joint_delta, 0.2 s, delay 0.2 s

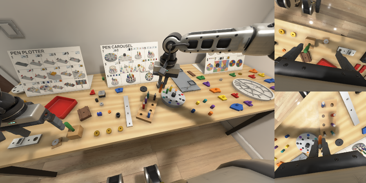R joints 108 47 -112 101 -80 79 -104, 452 -220 946, 0 1 -100, 42 91 1, 12. L joints 106 77 -111 128 -91 83 -129, 330 297 922, 0 0 -100, 0 100 0, 110. Torso joints 393. Base. Head -12 45. Camera 119 -17 1268, 69 -15 -71, -21 -98 0

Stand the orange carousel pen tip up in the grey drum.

R495552493419498516548488 B500500500
